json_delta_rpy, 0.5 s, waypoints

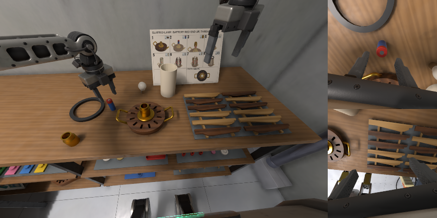R 473 -230 272, 0 0 -100, 33 -94 0, 110. L 520 211 94, 0 0 -100, 75 -66 0, 55. Base. Head -5 48. Camera 119 -7 423, 67 -6 -74, -9 -100 0

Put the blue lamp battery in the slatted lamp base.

{"right": {"position": {"x": 0.1, "y": -0.1, "z": -0.1}}, "left": {"position": {"x": 1.5, "y": 0.0, "z": -24.6}, "rotation": {"roll": 0.0, "pitch": -0.1, "yaw": 0.0}}, "base": {"forward": 0.1, "left": 0.0, "turn_left": 0.0}}
